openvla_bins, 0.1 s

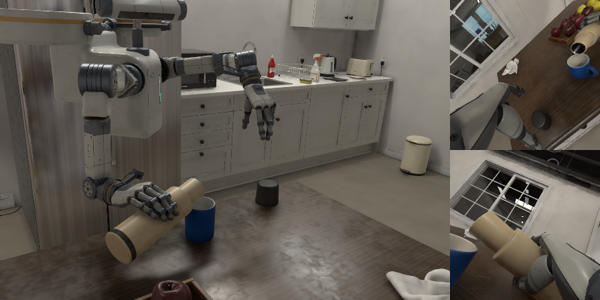R -131 159 851, 68 71 -21, 44 -62 -65, 54, tips 15 12 124, 21 83 125, 4 81 125, -12 83 121, -28 87 109. L 90 -59 1142, -5 95 32, -46 -30 83, 96, tips 15 13 123, 24 -106 124, 7 -107 125, -10 -40 66, -22 -39 60. Camera 539, 4 -95 -32

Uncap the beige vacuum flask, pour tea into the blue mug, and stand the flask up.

128 127 127 126 128 129 104 128 128 128 128 128 128 128 128 128 128 128 128 128 128 128 128 128 128 128 128 128 255 128 128 128 128 128 128 128 128 128 128 128 128 128 128 128
